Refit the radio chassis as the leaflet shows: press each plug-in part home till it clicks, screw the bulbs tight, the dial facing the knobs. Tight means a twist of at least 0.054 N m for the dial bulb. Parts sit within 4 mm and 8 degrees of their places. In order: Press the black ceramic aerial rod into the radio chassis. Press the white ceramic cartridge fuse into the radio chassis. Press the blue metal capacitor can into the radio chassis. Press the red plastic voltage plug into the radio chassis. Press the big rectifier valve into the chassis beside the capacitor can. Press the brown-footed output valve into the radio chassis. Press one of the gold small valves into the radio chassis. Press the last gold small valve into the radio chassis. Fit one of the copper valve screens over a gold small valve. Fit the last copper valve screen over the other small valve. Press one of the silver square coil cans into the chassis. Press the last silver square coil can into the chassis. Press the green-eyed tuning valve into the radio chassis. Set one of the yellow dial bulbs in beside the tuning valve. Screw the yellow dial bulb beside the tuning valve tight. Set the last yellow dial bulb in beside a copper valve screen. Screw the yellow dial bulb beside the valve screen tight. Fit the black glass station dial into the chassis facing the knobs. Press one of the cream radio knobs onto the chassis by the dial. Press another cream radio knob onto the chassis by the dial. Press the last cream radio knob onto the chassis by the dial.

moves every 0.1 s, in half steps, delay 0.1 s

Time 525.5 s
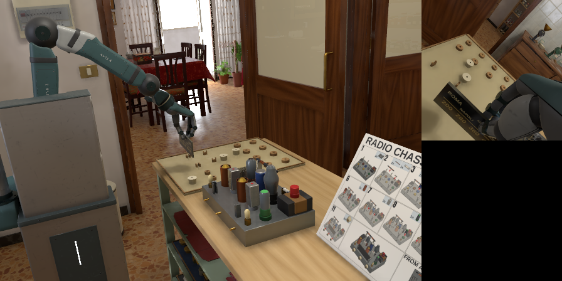C519 R472609587499600500593501537000t515540625i521555625m504554626e379507546

B431500499
B430500499
B430500499
B430500499
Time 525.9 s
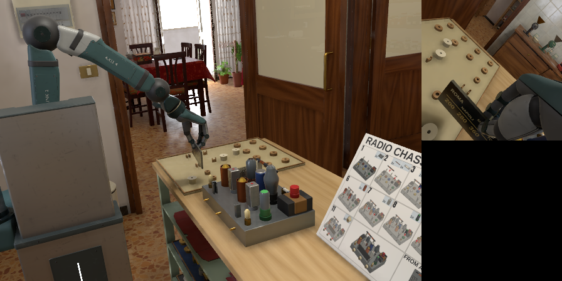C519 R484609559499600500593501537000t516540625i521555625m503553625e391507517

B432500499
B435500499
B440500499
B445500499
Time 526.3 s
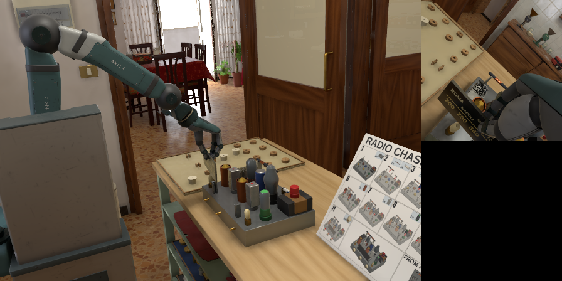C519 R495609533499600500593501537000t516540625i521555625m503553625e401507491

Rt501519493 B452500499
B459500499
B466500500
B473500500
